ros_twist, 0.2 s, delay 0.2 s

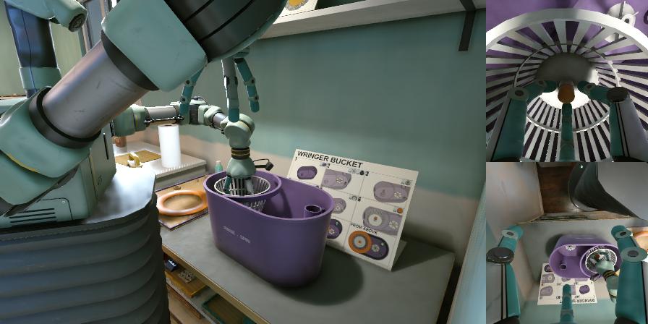R 361 -128 1280, 0 0 -100, 0 100 0, 142, tips 0 -82 147, 71 41 147, -71 41 147. L 466 163 949, 3 0 -100, 28 -96 1, 39, tips 0 27 146, 24 -13 146, -23 -14 147. Base. Camera 269 -629 1332, 23 93 -29, 97 -25 -1

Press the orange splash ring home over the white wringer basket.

right_twist: {linear: {x: 0.000, y: 0.000, z: 0.000}, angular: {x: 0.00, y: 0.00, z: 0.00}}
right_gripper: {position: 0.142}
right_thumb: {thumb_x: 0.000, thumb_y: 0.000, thumb_z: 0.000}
right_index: {index_x: 0.000, index_y: 0.000, index_z: 0.000}
right_middle: {middle_x: 0.000, middle_y: 0.000, middle_z: 0.000}
left_twist: {linear: {x: -0.030, y: 0.050, z: 0.169}, angular: {x: 0.00, y: 0.00, z: 0.00}}
left_gripper: {position: 0.039}
left_thumb: {thumb_x: 0.000, thumb_y: 0.000, thumb_z: 0.000}
left_index: {index_x: 0.000, index_y: 0.000, index_z: 0.000}
left_middle: {middle_x: 0.000, middle_y: 0.000, middle_z: 0.000}
cmd_vel: {linear: {x: 0.000, y: 0.000}, angular: {z: 0.00}}
